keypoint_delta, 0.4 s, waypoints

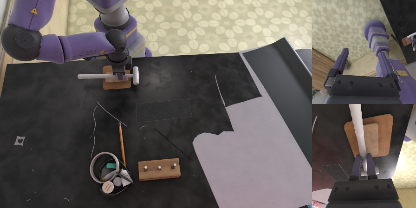R -89 683 408, -1 100 0, -5 0 100, 12. L 276 318 691, 0 100 0, -64 0 -77, 68. Camera 728, 5 92 40, 100 -5 0

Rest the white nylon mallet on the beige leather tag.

R490507509500499504499499495 L500500500
